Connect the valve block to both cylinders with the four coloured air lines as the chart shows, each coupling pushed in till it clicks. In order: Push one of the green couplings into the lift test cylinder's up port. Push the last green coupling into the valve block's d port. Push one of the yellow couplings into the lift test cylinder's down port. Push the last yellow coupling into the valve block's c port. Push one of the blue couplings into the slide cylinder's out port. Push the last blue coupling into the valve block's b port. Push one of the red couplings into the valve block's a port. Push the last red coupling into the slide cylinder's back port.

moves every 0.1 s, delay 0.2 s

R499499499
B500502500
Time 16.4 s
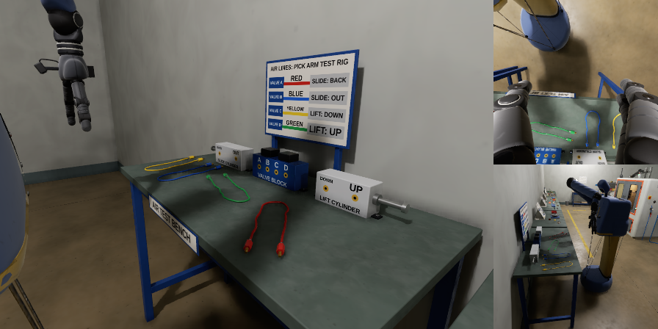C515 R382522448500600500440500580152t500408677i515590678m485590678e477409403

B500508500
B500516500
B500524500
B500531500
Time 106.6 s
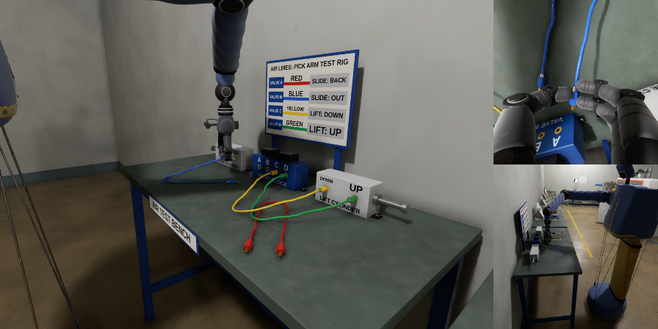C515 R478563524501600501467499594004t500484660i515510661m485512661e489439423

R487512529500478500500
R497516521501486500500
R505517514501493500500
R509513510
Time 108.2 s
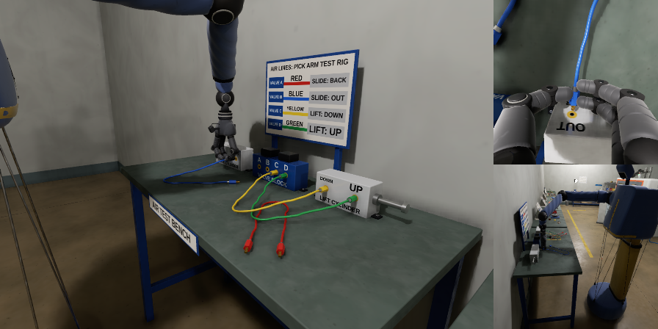C515 R479572542500600501436499577004t500484660i515510661m485512661e482442442

R503501503
R502501503
R501499502
R501498502
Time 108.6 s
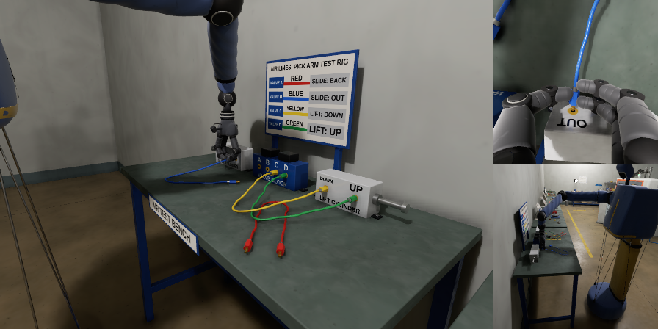C515 R481573543500600501436499577004t500484660i515510661m485512661e481443443

hold
hold
hold
R502498501500499499500
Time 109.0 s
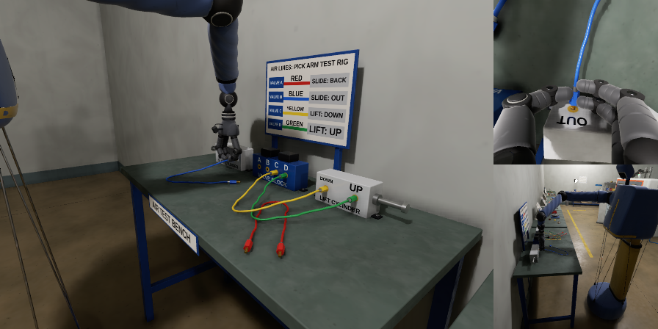C515 R482573544500600501436499577004t500484660i515510661m485512661e481443444

R504498503
R505498504500499500500
R505498504500499500500
R505498504
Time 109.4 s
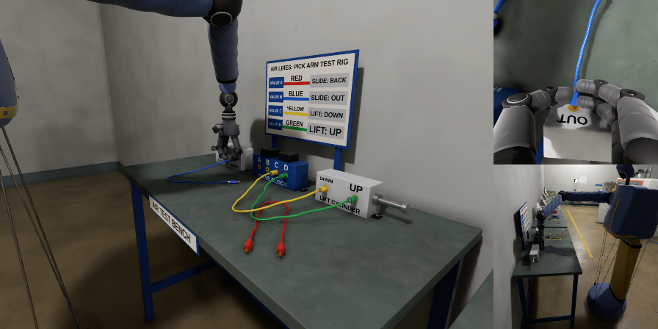C515 R483573544501600501435500576004t500484660i515510661m485512661e481443445

R505497504
R505497504
R504498504
R503498503
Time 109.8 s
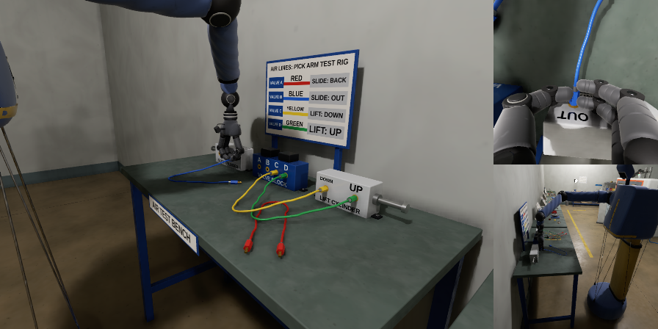C515 R484573545500600501435500576004t500484660i515510661m485512661e480443446

hold
hold
R502498501t500518487i500486490m500484490
R500498500t500507493i500497495m500495495
Rt500494499i500510498m500508498
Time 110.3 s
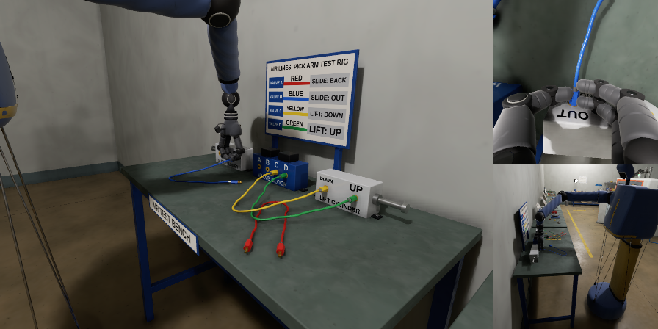C515 R484573546500600501435500576004t500484660i515510661m485512661e480443446

Rt500489499i500514499m500513499
Rt500487501i500515501m500513500
R499496501t500493501i500508501m500511501
R498493500t500498500m500508500
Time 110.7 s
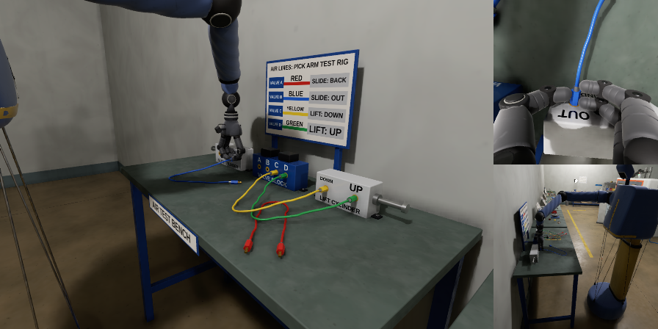C515 R485574545501600501435500576025t500475658i515523659m485522659e481443445

R496489499m500505500
R492481495t500501500m500502500
R488475488500501500500m500497500
R488476477500506500500m500496500
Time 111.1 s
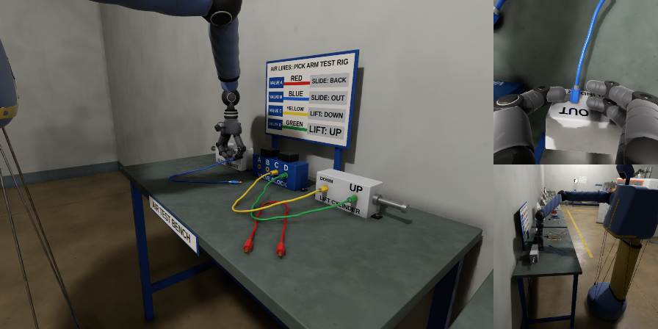C515 R483569545501600501435500576032t500473658i515526660m485530660e481441443

R490482466499513501500m500496500
R497493455499521501500e513499461
R505503446500527501500
R510508441500530501500
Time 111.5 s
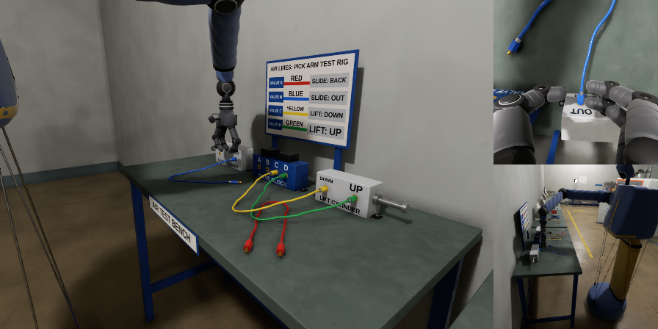C515 R480562530501600501451500587030t500473659i515526660m485526660e487437428

R511511441499530501500e511514447
R509514449499525501500e507512456
R507518461499519500500e504515466
R504522477499512500500e501516481
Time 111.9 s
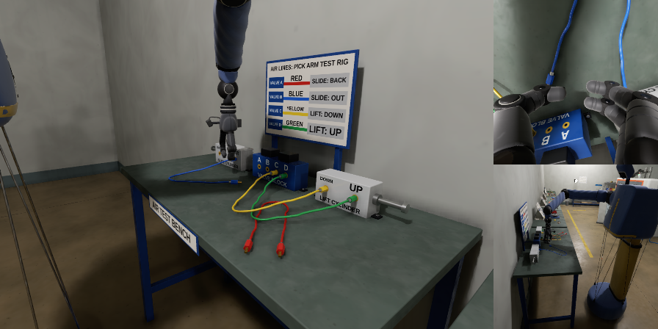C515 R485567505500600501492499600029t500473659i515526660m485525660e492442404

R500525490500506500500e499518494
R499518498500502500500e499512501
R498514499e499511502
R499505500e500505501
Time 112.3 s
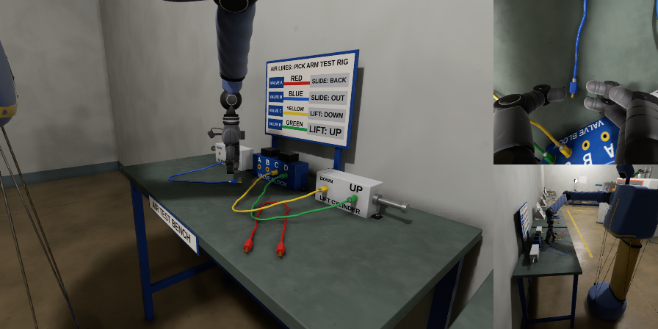C515 R487576499500600501504499600029t500473659i515526660m485525660e493448400

Re500501501
R498499500
hold
hold
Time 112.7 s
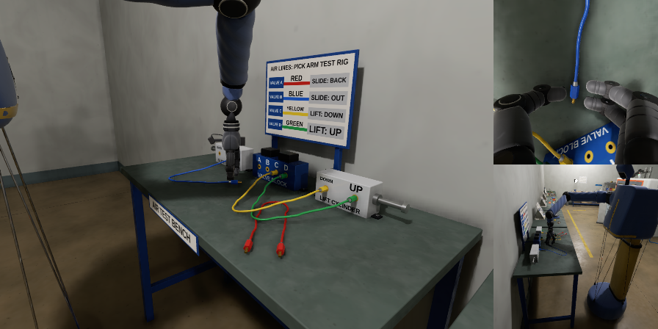C515 R487579498500600500504500600029t500473659i515526660m485525660e493449399

hold
hold
R499498501
hold
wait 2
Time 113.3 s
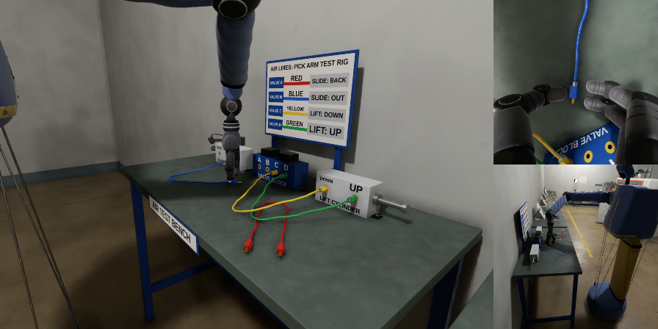C515 R487579499500600500504500600029t500473659i515526660m485525660e493449400

R498501500500498500500
R498504499500496500500
R498508499500495500500
R499509499500496500500
R498508499
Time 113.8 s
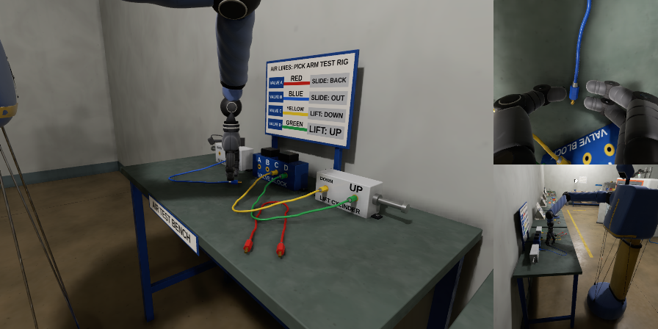C515 R487580498500600500500500600029t500473659i515526660m485525660e492450400

R498505500500499499500
R498502500
R498499499500500500500
hold
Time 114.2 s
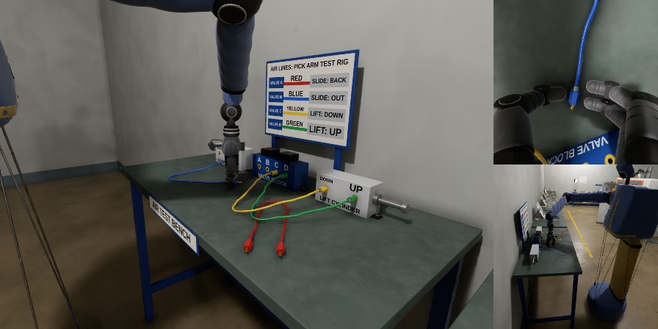C515 R487584498501600500497500600029t500473659i515526660m485525660e492452401

hold
hold
hold
hold
hold
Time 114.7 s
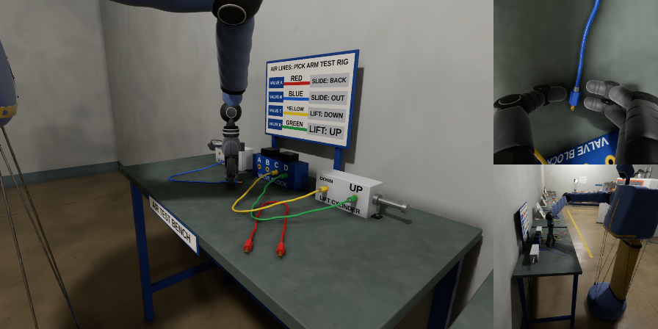C515 R487584498500600500497500600029t500473659i515526660m485525660e492452400

hold
Rt500504500i500495500m500496500
R499499500
Rt500504500i500495500m500496500
Rt500503500i500495500m500496500
Rt500503500i500495501m500496501
Rt500503499i500495500m500496500
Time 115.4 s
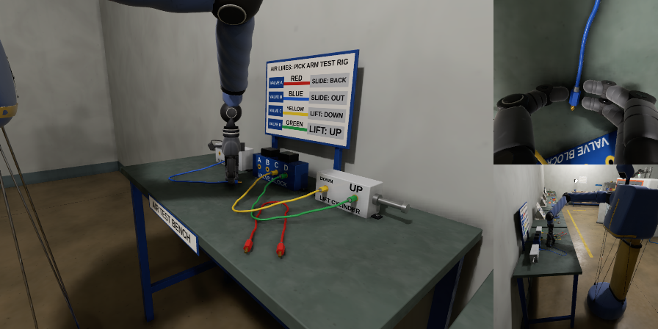C515 R487584498500600500497500600020t500478659i515520660m485521660e492452400

Rt500504500i500495500m500495500
Rt500504500i500495500m500495500
Rt500504500i500495500m500495500
Rt500504500i500495500m500495500
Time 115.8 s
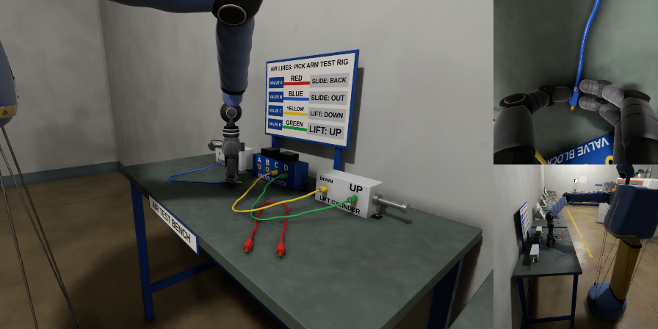C515 R487584498500600500497500600009t500482659i515514660m485515660e492452400

Rt500499500i500495500m500499500
Ri500494499
Ri500494499m500501499
Rt500505498i500497498m500497499
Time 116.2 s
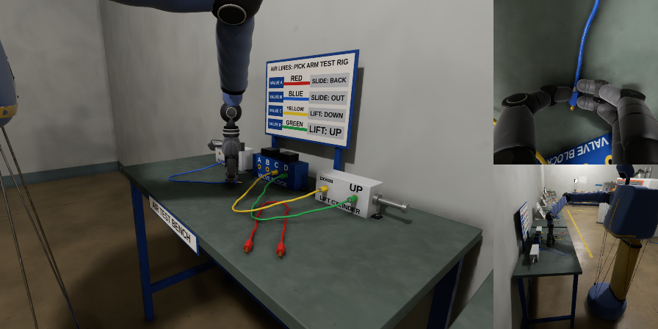C515 R487584498500600500497500600006t500482659i515510661m485513660e492452400

Ri500497497m500496498
Rt500506497
Rt500506497i500496497m500495498
Ri500495497
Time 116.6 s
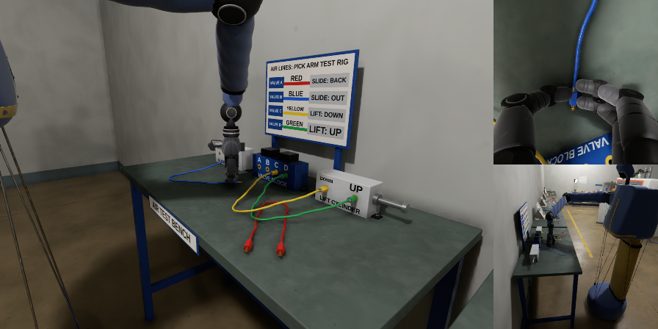C515 R487584498500600500497500600005t500483659i515509661m485513660e492452400

Rt500507497
Rm500494497
Rt500508496i500494496
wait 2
R499496500t500509495i500492495m500492496
R499493500
R499487500
R499481500500499500500t500510494i500491495m500491496
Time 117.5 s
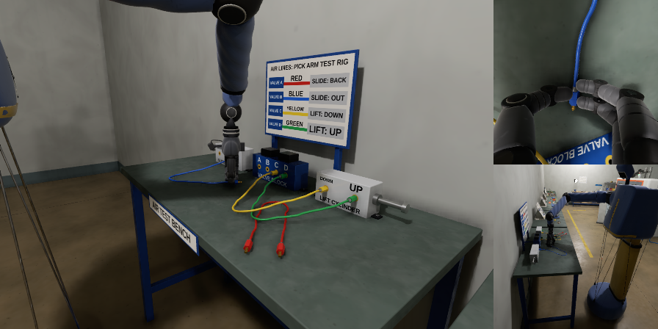C515 R487583498500600500497500600005t500483659i515509661m485513660e492451400

R501472500499496500500e501484499
R504466499498493500500t500511493m500490495e501476501
R509465497496488499500t500512493i500490494
R513470495494481499500e500469513
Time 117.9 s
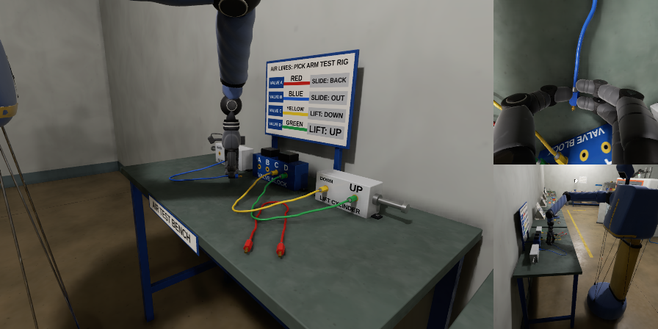C515 R488574498500600500493500600005t500483659i515509661m485513660e493443399

R519480492493475499500e498464519
R523491491492471498500t500513492i500489493m500489494e497473520
R523503493493473497500e497490519
R520512496494478497500t500514492i500488493m500488494e497502520
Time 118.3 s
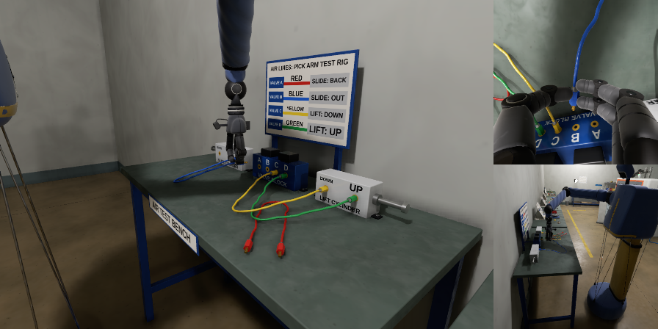C515 R497564494505599491456510589005t500484659i515509661m485513660e492430405

R517515501496486497500e498507517
R513516506498493498500t500515491i500487492m500487493e498511516
R511513508e498510514
R509507509t500516490i500486491m500486492
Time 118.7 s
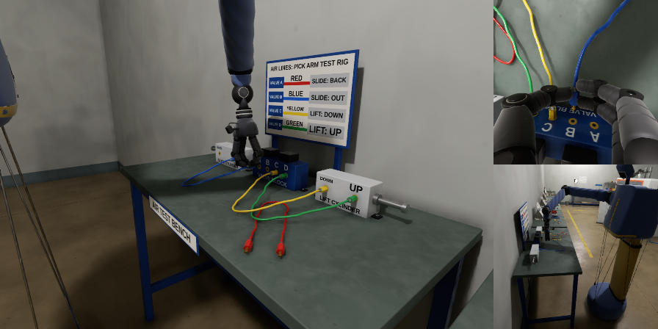C515 R504569494510599487438516576004t500484659i515509661m485513661e491431412

R507501506
R504500503
Rt500518489i500485491m500485492
hold
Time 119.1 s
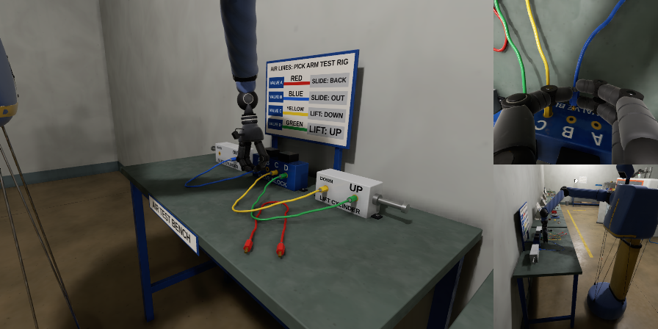C515 R509573497510599486437517576004t500484659i515509661m485513661e490433416

hold
R502498503500501499500t500519488i500483490m500483491
R505498505
R505497505500501500500t500520487i500483489m500482490
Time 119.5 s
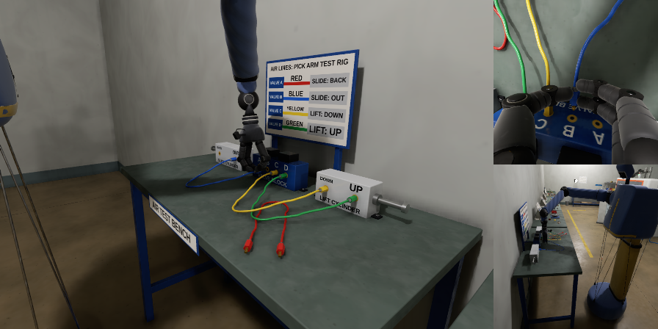C515 R510573498511599487438517576004t500484659i515509662m485513661e490433416

R505497505500502500500t500521486i500482488
R505498504
R503500503
R503501503
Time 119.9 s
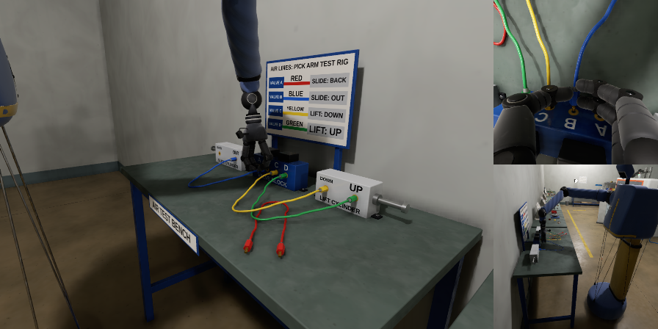C515 R513573500510599486439517577004t500484660i515509662m485513661e490434418

R502501503
R501499503
R501498502
hold
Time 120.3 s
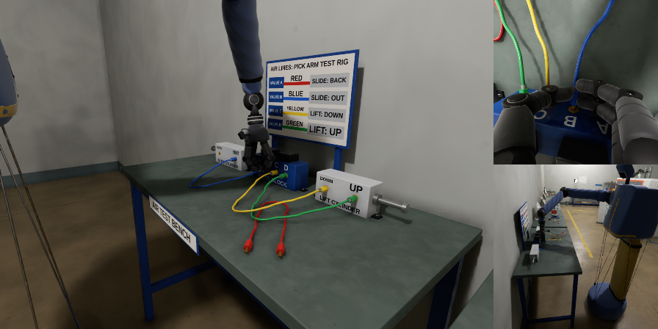C515 R514573501510599486439517578004t500484660i515509662m485513661e490435420

R500498501
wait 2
R502498503
R504498504
R505498505500499500500
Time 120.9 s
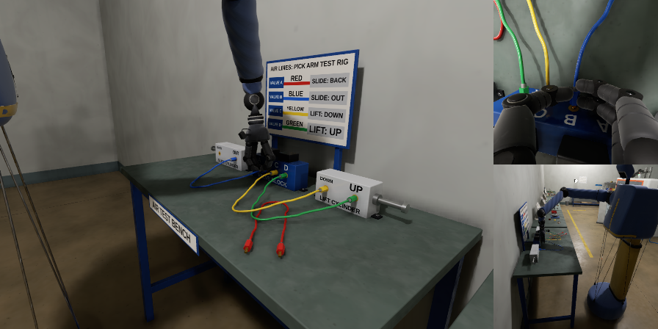C515 R515573501511599486439517578004t500484660i515509662m485513661e489435420

R505498505
R505498505
R505498505
R505498504
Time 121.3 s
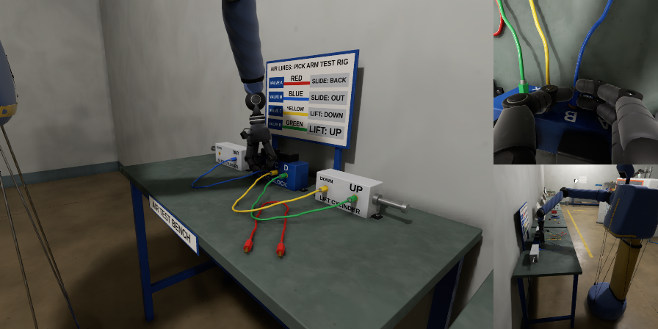C515 R516573502510599486439517577004t500484660i515509662m485513661e489435422

R505498504
hold
hold
hold
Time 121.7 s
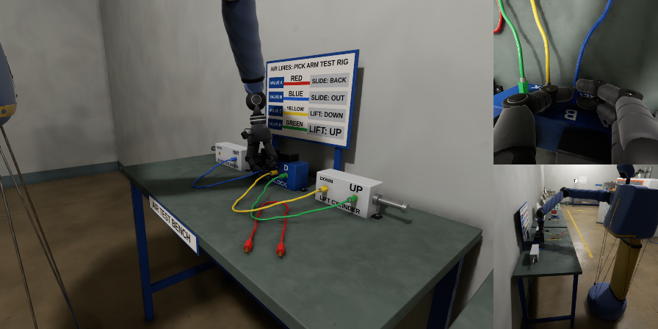C515 R516573502511599487438517577004t500484660i515509662m485513661e489435422

R502497503t500518487i500484489m500484490
R500497501t500507493i500497494m500495495
R499497501500501500500t500494499i500511497m500508498
R499497501t500489499i500514498m500512499
Rt500488501i500516500m500513500
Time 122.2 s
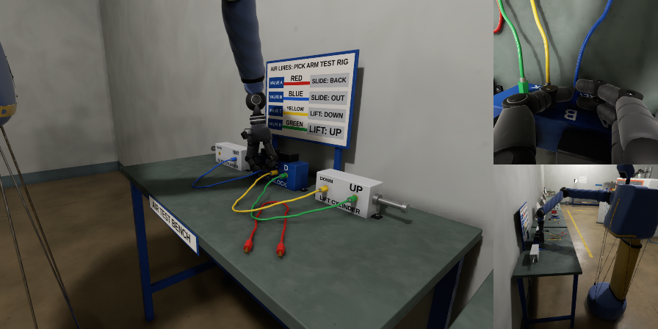C515 R517574502511599487438517577005t500484658i515510660m485513660e489435421

Ri500509501m500512501
R498493502t500498500i500503501m500509501
R496488501m500506501
R492481496502501502500t500501500e502489489
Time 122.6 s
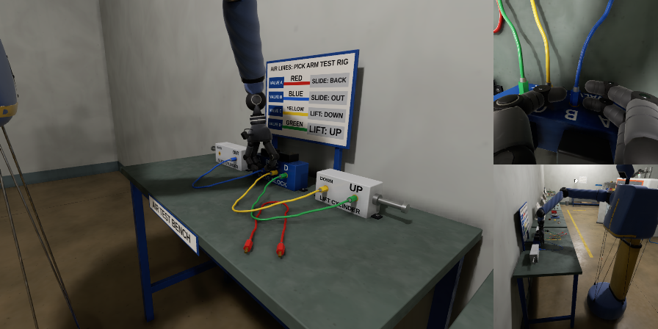C515 R516573502511599487438517577031t500472658i515526659m485526659e489435421

R488475490504502503500m500500501
R486473477506507504500m500496500
R485477465507514505500
R489487453505523504500
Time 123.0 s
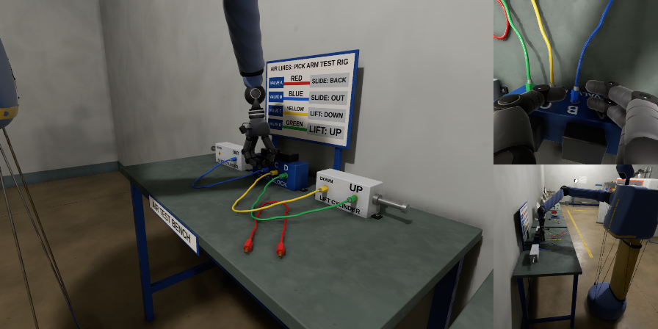C515 R513565500508599491440512579032t500473658i515525660m485530660e492429408

R492495445503531502500m500498500e503507440
R494502441501536501500e500510440
R494504440501538501500e497511439
R493505438501538501500
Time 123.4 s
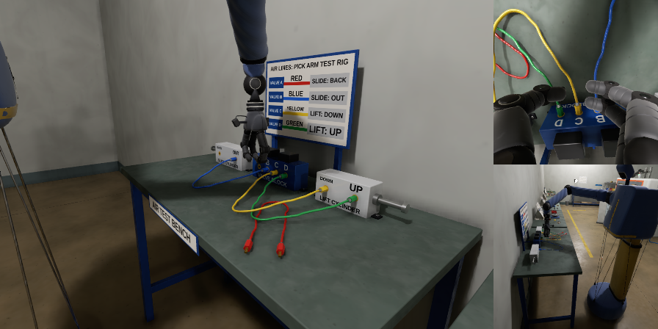C515 R509561478503600497474504597030t500473658i515525660m485526660e493430380

R494503438501538501500
R494506437500538501500
R496504439500537500500
R495504438500537500500e481505441
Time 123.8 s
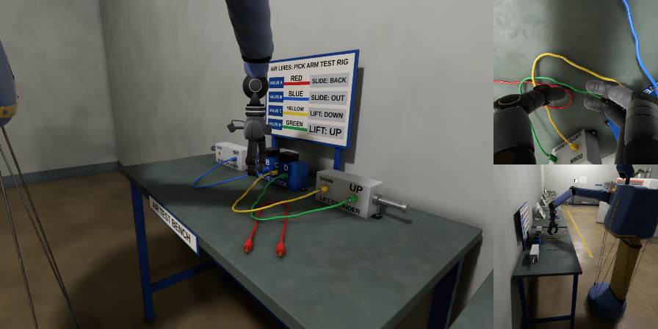C515 R507563450500600498533502594029t500473658i515525660m485525660e489435351

R494503439501538500500e478504440
R493502441501538500500e476507443
R493502442500537500500e473508447
R494502443500537500500e471505449
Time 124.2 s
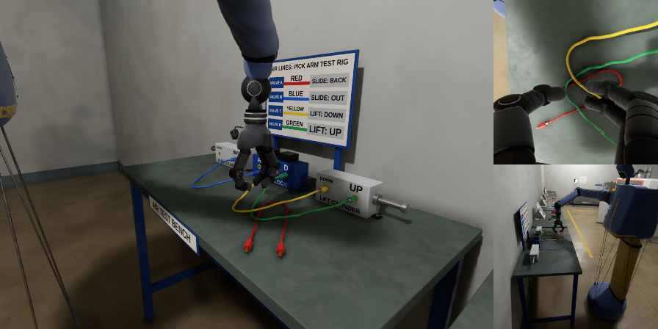C515 R505565423499600500580501560029t500473658i515525660m485525660e479438324

R495503445500536499500
R496508453499530499500
R497513463499523500500
R498519479500513500500
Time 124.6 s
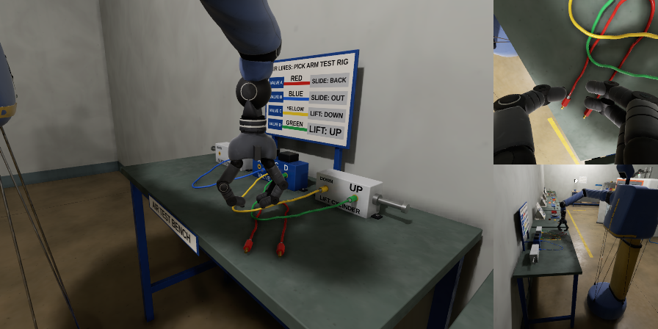C515 R504568398500600500600500509029t500473658i515525660m485525660e467440303

R498521491500505500500
R498517497499502500500
R499511499
hold
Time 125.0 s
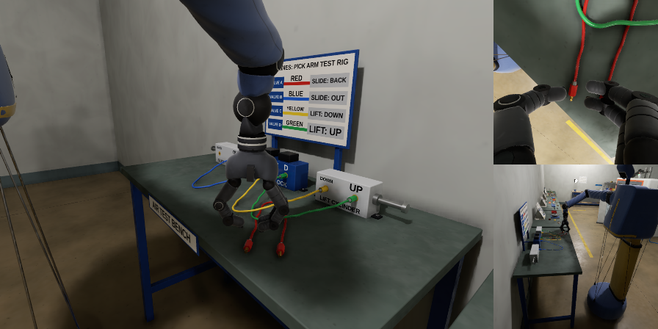C515 R503576389499600500600501491029t500473658i515525660m485525660e465442301

R498500499
R498498500
hold
hold
